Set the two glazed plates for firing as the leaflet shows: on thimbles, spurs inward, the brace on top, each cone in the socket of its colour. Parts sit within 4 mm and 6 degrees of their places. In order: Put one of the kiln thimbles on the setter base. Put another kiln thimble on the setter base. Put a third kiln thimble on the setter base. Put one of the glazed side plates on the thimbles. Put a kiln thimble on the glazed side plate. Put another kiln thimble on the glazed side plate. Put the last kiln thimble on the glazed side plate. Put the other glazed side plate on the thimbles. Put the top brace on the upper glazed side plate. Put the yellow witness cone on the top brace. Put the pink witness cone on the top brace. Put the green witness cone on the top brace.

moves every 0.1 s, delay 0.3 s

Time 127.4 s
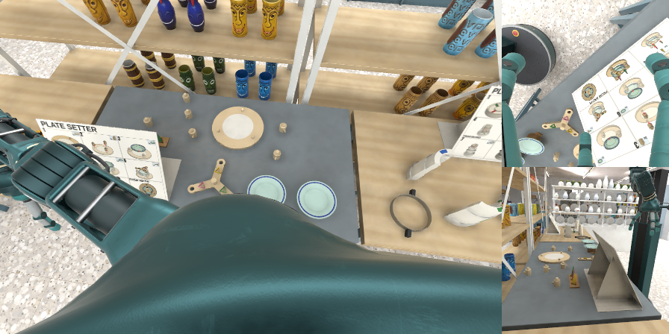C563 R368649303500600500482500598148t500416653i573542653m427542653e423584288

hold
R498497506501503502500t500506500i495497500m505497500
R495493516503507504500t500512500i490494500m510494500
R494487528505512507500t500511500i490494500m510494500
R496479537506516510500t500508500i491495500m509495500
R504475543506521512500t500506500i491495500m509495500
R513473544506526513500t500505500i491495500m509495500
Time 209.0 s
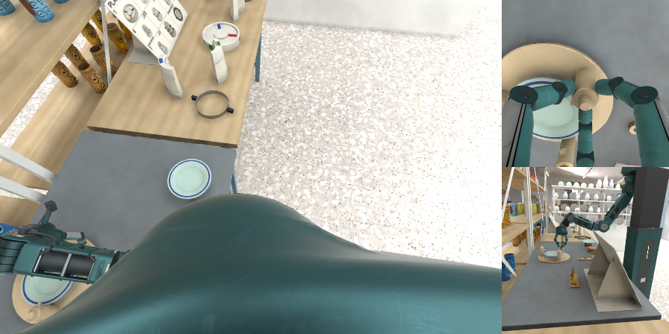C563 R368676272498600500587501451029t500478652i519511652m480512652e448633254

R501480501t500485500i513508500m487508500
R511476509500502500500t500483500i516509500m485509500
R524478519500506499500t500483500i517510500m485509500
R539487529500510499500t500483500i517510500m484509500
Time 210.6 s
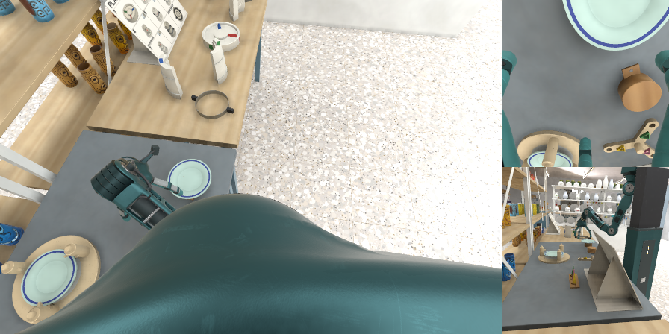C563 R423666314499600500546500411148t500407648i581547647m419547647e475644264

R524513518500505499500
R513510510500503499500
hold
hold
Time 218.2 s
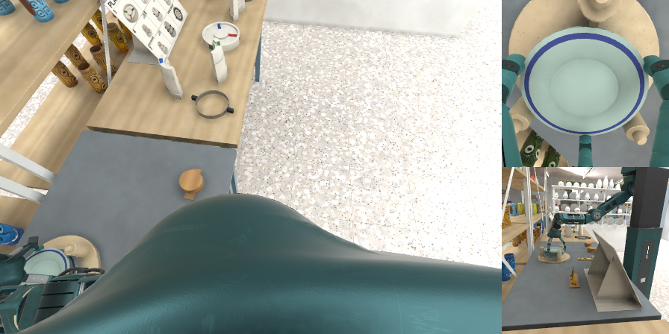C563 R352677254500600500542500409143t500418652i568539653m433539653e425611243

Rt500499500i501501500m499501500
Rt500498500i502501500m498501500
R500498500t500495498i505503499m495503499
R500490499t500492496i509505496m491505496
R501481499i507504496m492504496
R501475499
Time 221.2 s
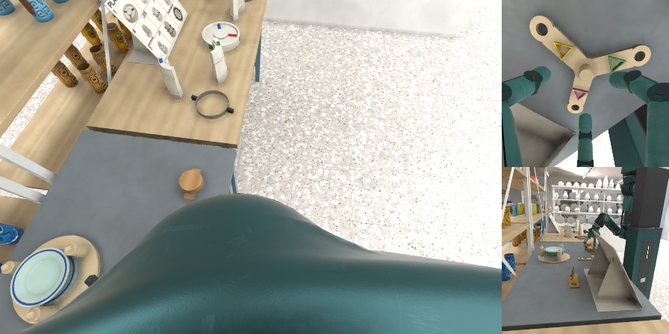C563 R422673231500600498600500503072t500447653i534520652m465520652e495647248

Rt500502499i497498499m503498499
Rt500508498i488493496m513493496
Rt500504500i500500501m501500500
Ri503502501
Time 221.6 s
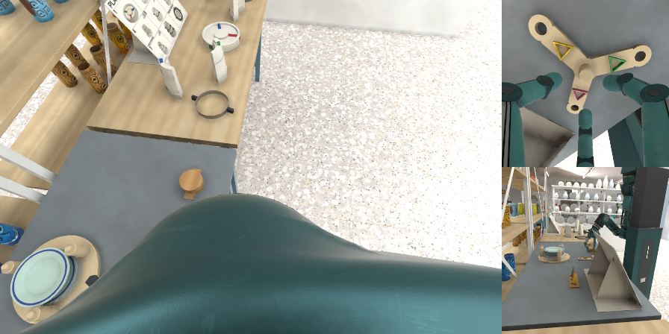C563 R422673231501600498600500503052t500462653i528516652m472516652e495647248

hold
Rt500501500
R500501500e503496501
Re505492501
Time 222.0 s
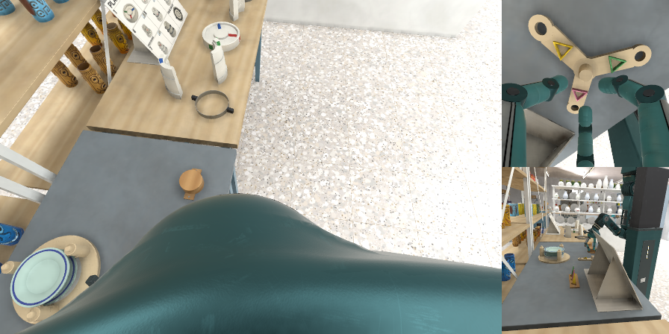C563 R422673231501600498600499503043t500467652i525514652m475514651e495647248

Rt500501500e506489502
Re506488502
Re507486502
Re508483502
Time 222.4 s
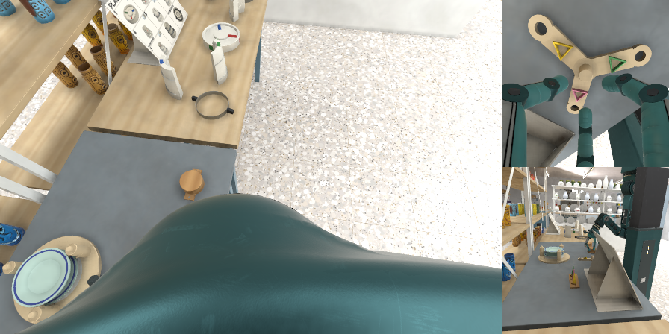C563 R422675231501600498600499503046t500468652i527516652m473515652e496647248

Re508481502
Re508480502
Re507479502
Re507478502
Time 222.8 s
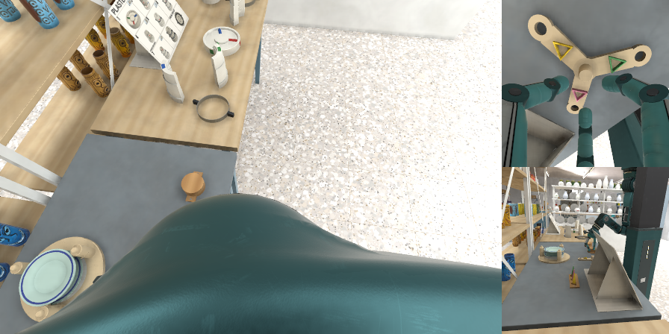C563 R422681231501600498600499503046t500469652i527516652m473515652e498647249

Re506478502
Re505478501
Re504478501
Re504478501
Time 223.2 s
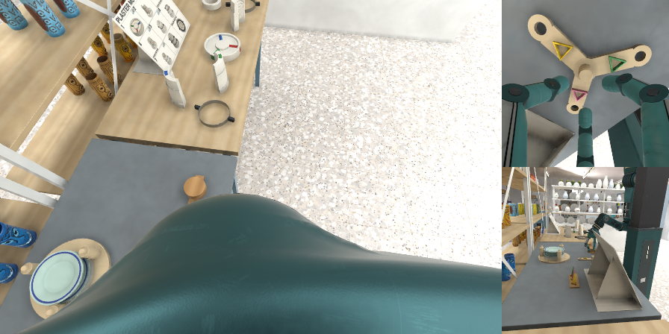C563 R422690231501600498600499503046t500469652i527516652m473515652e501647249

Re503478501
Re502478501
Re501479500
Re501482500
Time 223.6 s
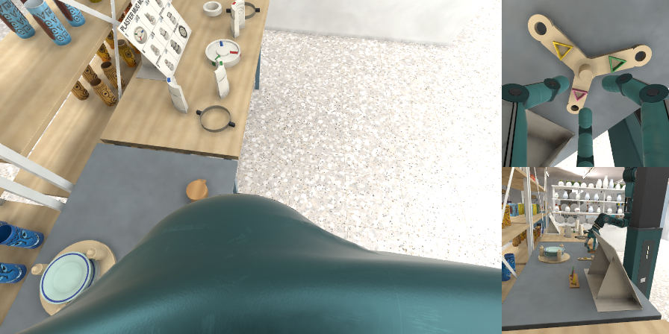C563 R422699231501600498600499503046t500469652i527516652m473515652e503647250

Re500484500
R500499500e500487500
Re500489500
Re500491500
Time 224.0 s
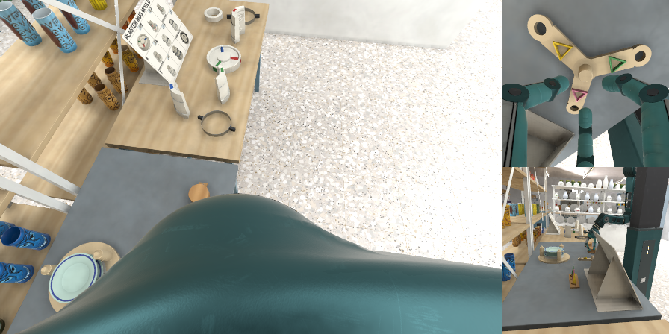C563 R422708231501600498600499503046t500469652i527516652m473515652e503647250

R500499500
hold
hold
hold
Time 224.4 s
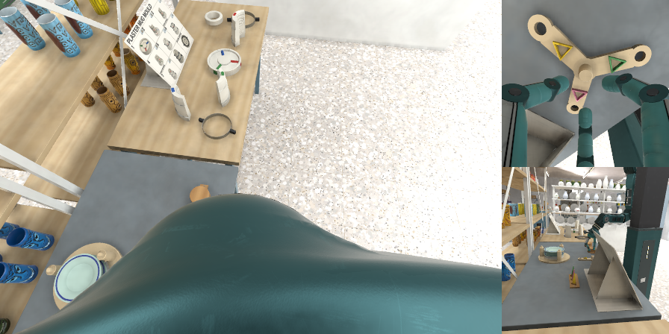C563 R422713231501600498600499503046t500469652i527516652m473515652e502647250

R500510501501499500500
R500520502502497501500
R500525502502497501500
R500525501
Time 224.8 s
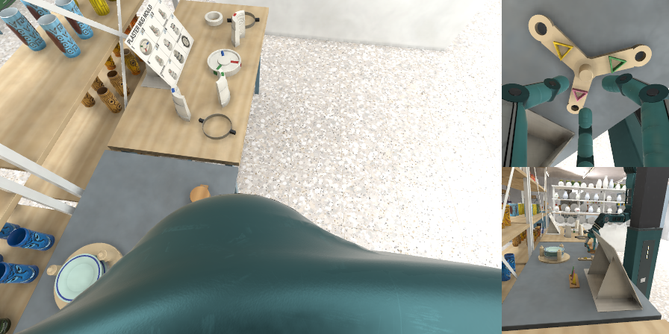C563 R422713231500600498600500503046t500469652i527516652m473515652e502647250

R500522500
R500517500
R499509500
hold
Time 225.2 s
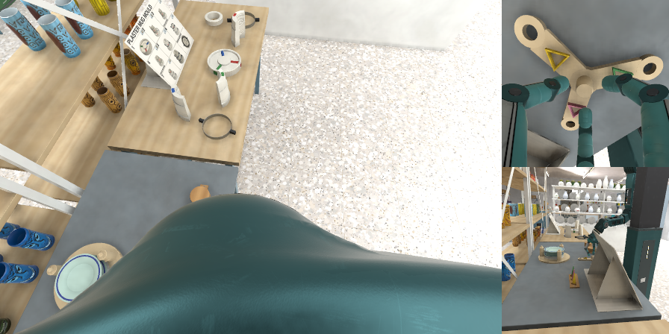C563 R422724232500600500600500506046t500469652i527516652m473515652e501647249

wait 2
Rt500505500i496497500m504498500
Rt500511500i491495500m509495500
Rt500512500i490494500m509495500
Rt500511500i490494500m510494500
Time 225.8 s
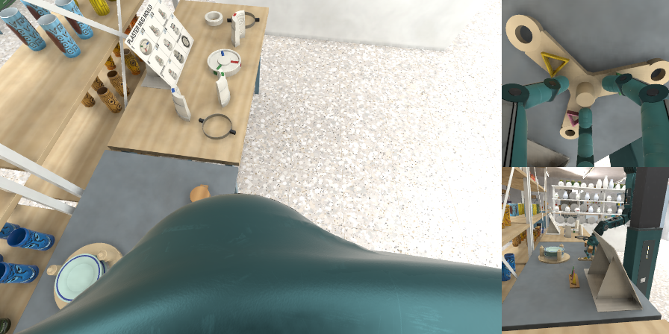C563 R421727232500600500600500506046t500469652i527516652m473515652e499647249

Rt500503498i495497498m504498498
Rt500511494i485492492m515492492
Rt500520489i476486484m524486484
Rt500523487i473484480m528484480
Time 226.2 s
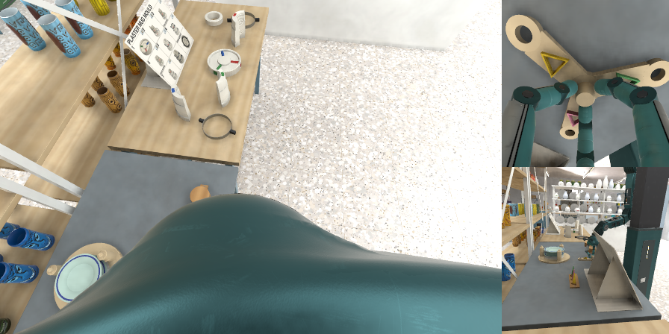C563 R422727232500600500600500506023t500481653i517510653m482510652e499647249

R500493500500502500500i474485481
R500482500500505500500t500520490i477486484m524486484
R500468501500510500500t500517491i479488486m522487486
R500456503500515500500t500519490i477487485m523486485
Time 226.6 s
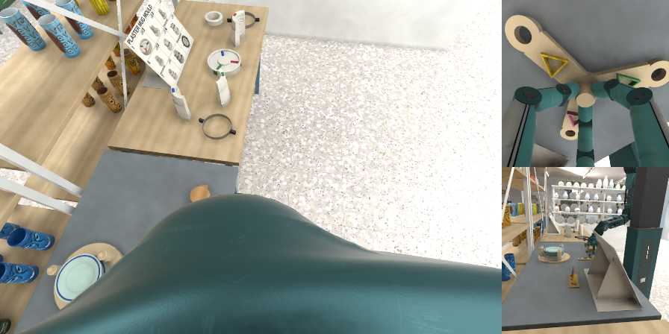C563 R422727232500600500600500506017t500483651i514508651m485509651e500647249

R500448509500522500500t500522487i474485481m526484481
R501443518500529500500t500524485i471483478m529483478
R501449532501533500500t500525484i470483476m531482476
R499464548501536499500
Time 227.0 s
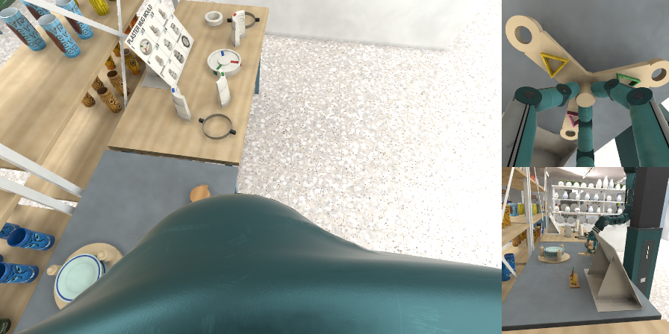C563 R422715232500600500600500492017t500483651i514508651m485509651e502647250

R500480560500539499500t500525485
R505491567500541499500
R512497567501542499500
R519500563501542500500
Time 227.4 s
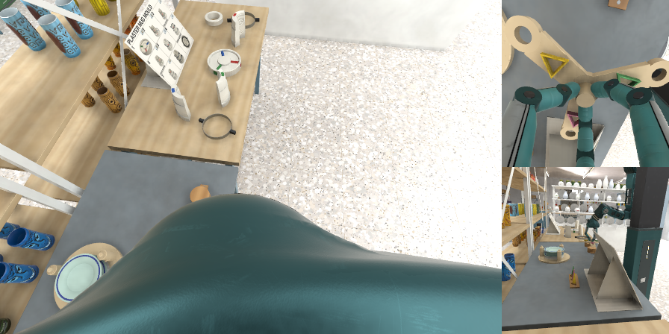C563 R422695245499600500586501449017t500484651i514508651m485509651e501647249

R524500559501542500500
R529499557501542499500
R534499555501542499500
R538500551501542499500
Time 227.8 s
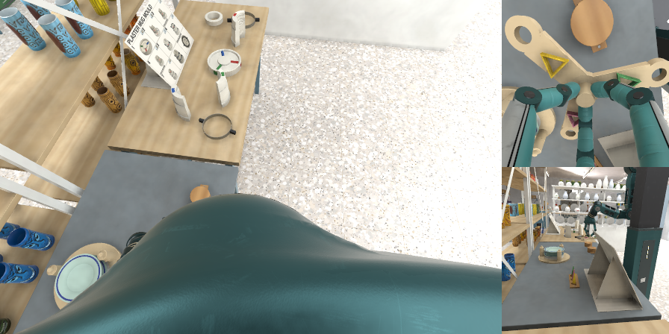C563 R426693272499600499541499409017t500484651i514508651m485509651e498647247

R542500547501543499500
R546500544501543499500
R551500540501542499500
R555499536501542499500
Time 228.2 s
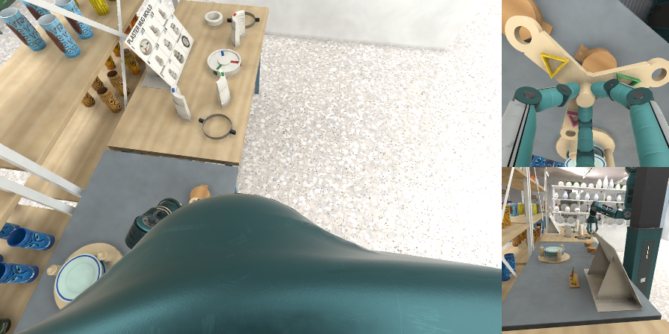C563 R440693295499600499482499402017t500484651i514508651m485509651e494647248

R558499533500541499500
R558498534500540499500
R558498536500538498500
R557499540500536498500
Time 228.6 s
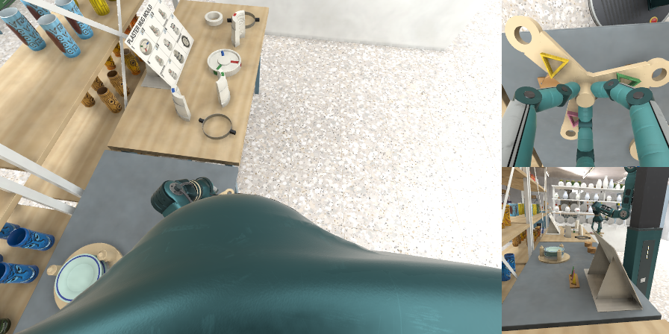C563 R460694312499600500428499431017t500484651i514508650m485509651e492647251

R553499541500532499500
R547499537501527499500
R539498530501521499500i471483477m530481476
R530498523500515499500m530481476
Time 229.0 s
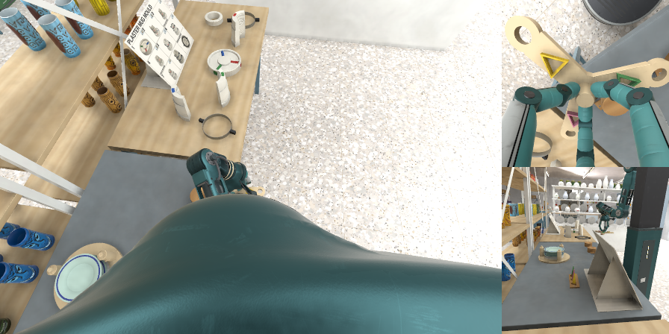C563 R484693327499600500402499479017t500484651i514508650m485509651e489646262

R520499515500509499500m530481476
R509499506m530481476
R502499501m530481476
Rm530481476
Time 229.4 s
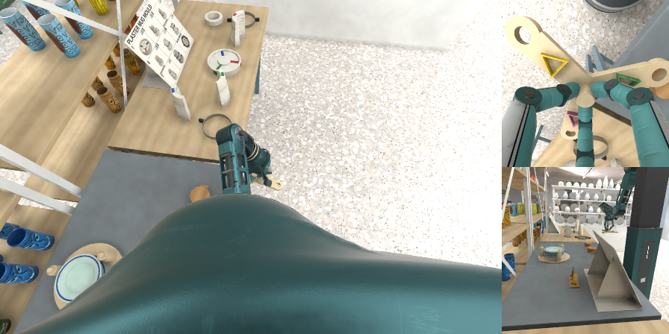C563 R501693340499600500401499511017t500484651i514508650m485509651e491642277

Rm530481476
Rm530481476
Rm530481475 B499500501
Rm530481475 B494500508
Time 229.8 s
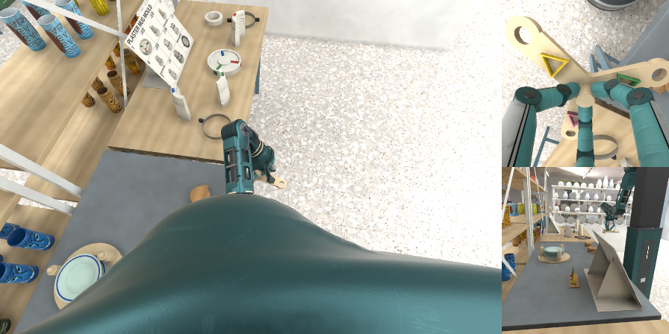C563 R503693342500600500401500514017t500484651i514508650m485509651e492642279

Rm530481475 B484500521
Rm530481476 B473499537
R499497496i471482477m530480476 B462498551
Rm530480476 B454497561
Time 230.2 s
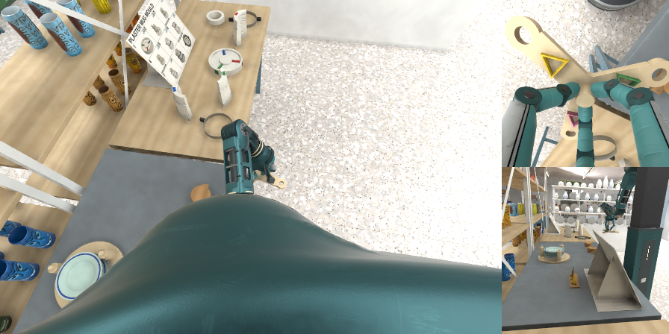C563 R503693341500600500401500514017t500484651i514508650m485509651e492641278

Rm530480475 B448497568
R500498498m530480475 B445496572
Rm530480475 B444496574
Ri471482477m530480475 B446496571
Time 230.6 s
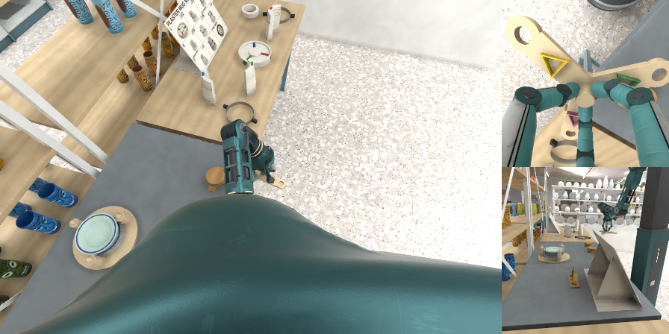C563 R503693342500600500401500514017t500484651i514508650m485509651e493641282

Ri471482477m530480475 B451497563
Ri471482477m530480475 B458498554
Ri471482477m530480475 B467498542
Ri471482477m530480475 B478499530
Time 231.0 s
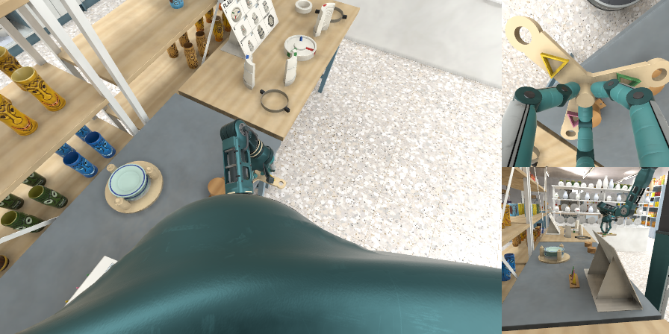C563 R503693342500600500401500514017t500484651i514508650m485509651e493642282

R501501503i471482477m530480475 B490499513
R502501503i471482477m530480475 B501500507
Ri471482477m530480475 B510500514
R500500503i471482477m530480475 B519500528
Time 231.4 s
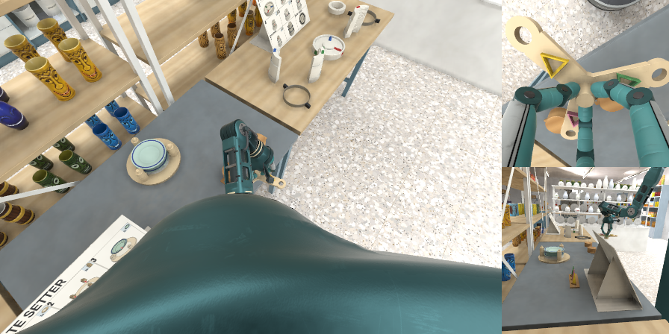C563 R503693343500600501401500514017t500484651i514508650m485509651e492642281

Ri471482477m530480475 B527501541
Ri471482477m530480475 B534501553
R497500501i471482477m530480475 B539502561
Ri471482477m530480475 B545503569
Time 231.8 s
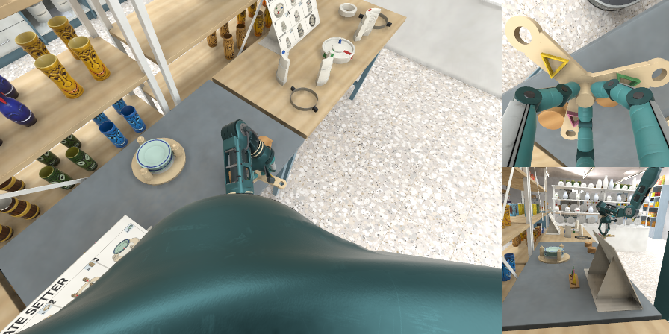C563 R503693342500600500401500514017t500484651i514508650m485509651e492642278

Ri471482477m530480475 B549503575
Ri471482477m530480475 B552504578
Ri471482478m530480475 B554504581
Ri471482478m530479475 B555504581
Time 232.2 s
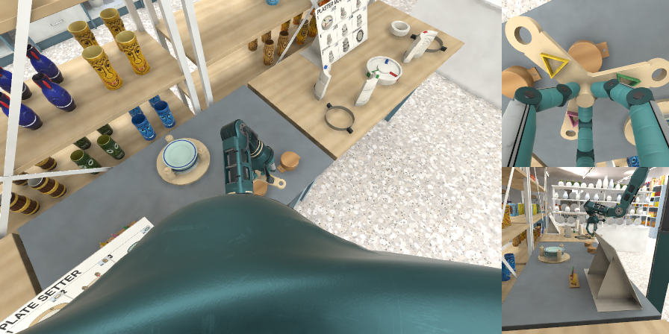C563 R503693342500600500401500514017t500484651i514508650m485509651e493642277

Ri471482478m530479475 B553504579
R499499500i471482478m530479475 B550504576
Ri471482478m530479475 B547504570
Ri471482478m530479475 B543503562
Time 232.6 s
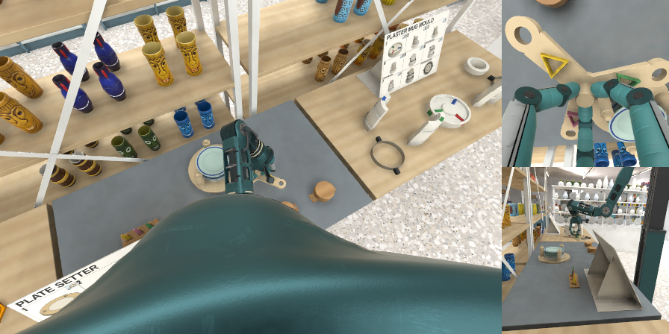C563 R503693342500600500401500514017t500484651i514508651m485509651e493642276

Ri472482478m530479475 B537503552
Ri472482478m530479475 B530502542
R501498498i472482478m530479475 B522502531
Ri472482478m530479475 B514501518
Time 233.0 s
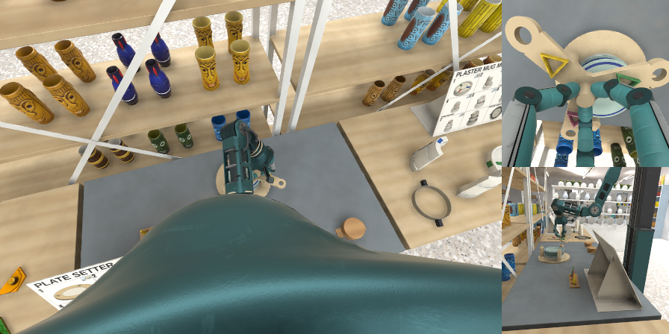C563 R503693342500600500401500514017t500484651i514508651m485509651e493641276

Ri472482478m530479475 B506501507
R502498497i472482478m530479475
Ri472482478m530479475
Ri472482478m530479475
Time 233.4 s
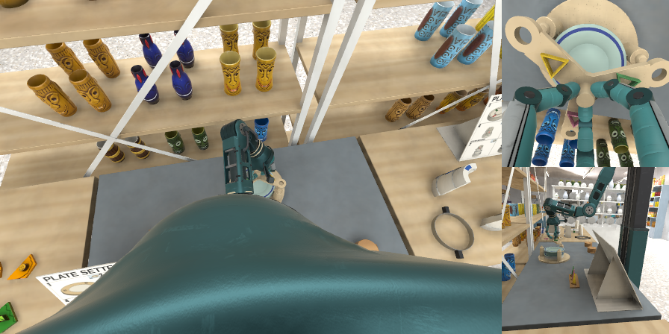C563 R503693342500600500401500514017t500484651i514508651m485509651e492641278

Ri472482478m530479475
Ri472482478m530479475
Ri472482478m530479475
Ri472482478m530479475
